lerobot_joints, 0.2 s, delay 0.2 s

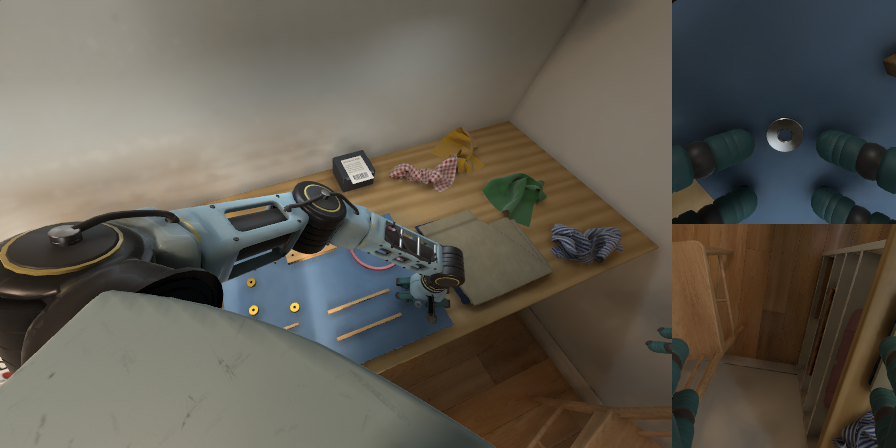R joints 88 94 -90 113 90 -88 -41, 377 -440 282, 0 0 -100, 50 87 1, 112, tips 19 -66 131, 19 66 131, -19 66 131, -19 -66 131. L joints 59 -6 -106 57 69 -64 1, 405 -67 1, 0 0 -100, -32 95 0, 30, tips 19 24 109, 19 -23 109, -19 -23 109, -19 23 109. Torso joints 803. Base. Head 29 57. Camera 113 32 709, 47 26 -84, 48 -88 0
{"right_j1.pos": 88.4, "right_j2.pos": 94.3, "right_j3.pos": -89.8, "right_j4.pos": 113.3, "right_j5.pos": 89.6, "right_j6.pos": -88.3, "right_j7.pos": -41.2, "right_grip.pos": 100, "right_thumb_x.pos": 18.6, "right_thumb_y.pos": -65.9, "right_thumb_z.pos": 131.1, "right_index_x.pos": 18.6, "right_index_y.pos": 65.7, "right_index_z.pos": 131.2, "right_middle_x.pos": -18.6, "right_middle_y.pos": 65.7, "right_middle_z.pos": 131.2, "right_ring_x.pos": -18.6, "right_ring_y.pos": -65.7, "right_ring_z.pos": 131.2, "left_j1.pos": 58.9, "left_j2.pos": -5.8, "left_j3.pos": -106.5, "left_j4.pos": 56.9, "left_j5.pos": 68.7, "left_j6.pos": -63.8, "left_j7.pos": 1.2, "left_grip.pos": 27, "left_thumb_x.pos": 18.5, "left_thumb_y.pos": 23.6, "left_thumb_z.pos": 109.0, "left_index_x.pos": 18.6, "left_index_y.pos": -22.6, "left_index_z.pos": 108.9, "left_middle_x.pos": -18.6, "left_middle_y.pos": -22.8, "left_middle_z.pos": 108.9, "left_ring_x.pos": -18.6, "left_ring_y.pos": 23.4, "left_ring_z.pos": 109.0, "t1.pos": 802.9, "forward.pos": 0.0, "left.pos": 0.0, "turn_left.pos": 0.0, "pan.pos": 28.6, "tilt.pos": 57.3}

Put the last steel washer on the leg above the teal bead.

{"right_j1.pos": 88.4, "right_j2.pos": 94.2, "right_j3.pos": -89.8, "right_j4.pos": 113.1, "right_j5.pos": 89.6, "right_j6.pos": -88.4, "right_j7.pos": -41.3, "right_grip.pos": 100, "right_thumb_x.pos": 18.6, "right_thumb_y.pos": -65.8, "right_thumb_z.pos": 131.2, "right_index_x.pos": 18.6, "right_index_y.pos": 65.7, "right_index_z.pos": 131.2, "right_middle_x.pos": -18.6, "right_middle_y.pos": 65.7, "right_middle_z.pos": 131.2, "right_ring_x.pos": -18.6, "right_ring_y.pos": -65.7, "right_ring_z.pos": 131.2, "left_j1.pos": 58.6, "left_j2.pos": -6.1, "left_j3.pos": -106.6, "left_j4.pos": 56.3, "left_j5.pos": 68.6, "left_j6.pos": -63.5, "left_j7.pos": 1.1, "left_grip.pos": 20, "left_thumb_x.pos": 18.5, "left_thumb_y.pos": 18.5, "left_thumb_z.pos": 108.9, "left_index_x.pos": 18.6, "left_index_y.pos": -18.8, "left_index_z.pos": 108.7, "left_middle_x.pos": -18.6, "left_middle_y.pos": -19.0, "left_middle_z.pos": 108.6, "left_ring_x.pos": -18.6, "left_ring_y.pos": 18.3, "left_ring_z.pos": 108.8, "t1.pos": 802.5, "forward.pos": 0.0, "left.pos": 0.0, "turn_left.pos": 0.0, "pan.pos": 28.6, "tilt.pos": 57.2}
